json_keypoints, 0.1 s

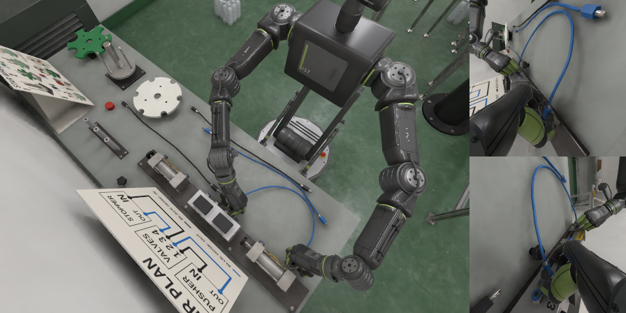R 668 62 38, 61 -1 -79, -20 97 -17, 1, tips 24 35 106, 18 58 108, 6 45 63, -10 43 56, -22 42 51. L 667 336 37, 58 0 -81, 24 96 17, 1, tips 23 -35 105, 18 -58 107, 6 -45 62, -10 -43 56, -22 -42 51. Base. Camera 749 201 885, -28 -28 -92, -66 75 -3
{"right": {"points": [594.8, 64.0, 133.3, 670.1, 52.0, 40.0, 665.9, 72.7, 36.4], "thumb": [23.8, 34.9, 105.9], "index": [18.4, 57.8, 107.7], "middle": [6.4, 44.8, 62.6], "ring": [-9.9, 43.0, 55.9], "little": [-21.8, 42.4, 50.7]}, "left": {"points": [596.7, 336.8, 134.4, 669.5, 346.5, 38.9, 664.4, 326.0, 35.3], "thumb": [23.1, -35.4, 104.9], "index": [18.3, -58.4, 107.5], "middle": [6.3, -45.4, 62.3], "ring": [-10.0, -43.4, 56.1], "little": [-21.9, -41.7, 50.9]}, "base": [0.0, 0.0, 0.000]}

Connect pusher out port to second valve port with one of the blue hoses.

{"right": {"points": [592.0, 62.6, 131.4, 667.0, 51.1, 38.0, 663.2, 70.4, 34.6], "thumb": [21.0, 56.6, 91.5], "index": [23.3, 36.8, 92.9], "middle": [6.4, 44.7, 62.5], "ring": [-10.0, 42.9, 55.7], "little": [-21.4, 42.4, 50.8]}, "left": {"points": [592.4, 336.9, 133.1, 664.7, 345.9, 37.2, 660.0, 326.8, 34.0], "thumb": [20.4, -53.9, 93.3], "index": [23.0, -37.9, 93.4], "middle": [6.3, -46.2, 61.9], "ring": [-10.5, -43.0, 55.1], "little": [-21.5, -41.7, 51.2]}, "base": [0.4, 0.1, 0.000]}
